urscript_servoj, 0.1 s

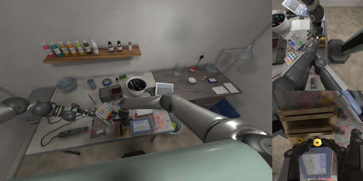R joints 55 2 -101 66 -63 -27 151, 421 34 45, 0 0 -100, 100 -1 0, 19, tips 0 -20 145, 23 89 140, 0 17 146, -23 89 140. L joints 70 80 -93 115 -43 26 123, 412 235 324, 1 -74 -68, -100 4 -6, 0, tips 0 -22 143, 23 -3 154, 0 -32 158, -23 -10 156. Torso joints 907. Base. Head -9 52. Camera 130 -8 887, 61 -9 -78, -15 -99 0
servoj([0.9514, 0.0425, -1.7594, 1.1499, -1.0972, -0.4754, 2.6279]) # right
rq_move(217) # right
set_thumb([0.000, -0.020, 0.145]) # right
set_index([0.023, 0.089, 0.140]) # right
set_middle([0.000, 0.017, 0.146]) # right
set_ring([-0.023, 0.089, 0.140]) # right
servoj([1.2234, 1.3946, -1.6274, 2.0058, -0.7514, 0.4619, 2.1432]) # left
rq_move(255) # left
set_thumb([0.000, -0.022, 0.143]) # left
set_index([0.023, -0.003, 0.154]) # left
set_middle([0.000, -0.032, 0.158]) # left
set_ring([-0.023, -0.010, 0.156]) # left
set_torso([0.907])
set_base([0.000, 0.000, 0.0000])
set_head([-0.1507, 0.8990])

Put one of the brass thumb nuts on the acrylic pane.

servoj([0.9843, 0.0976, -1.7654, 1.2485, -1.1257, -0.4719, 2.6778]) # right
rq_move(246) # right
set_thumb([0.000, -0.015, 0.143]) # right
set_index([0.023, 0.087, 0.141]) # right
set_middle([0.000, 0.010, 0.144]) # right
set_ring([-0.023, 0.088, 0.140]) # right
servoj([1.2232, 1.3942, -1.6274, 2.0063, -0.7512, 0.4607, 2.1438]) # left
set_thumb([0.000, -0.037, 0.132]) # left
set_index([0.023, -0.009, 0.156]) # left
set_middle([0.000, -0.015, 0.156]) # left
set_ring([-0.023, -0.009, 0.156]) # left
set_base([0.000, 0.000, 0.0004])
set_head([-0.1530, 0.8986])
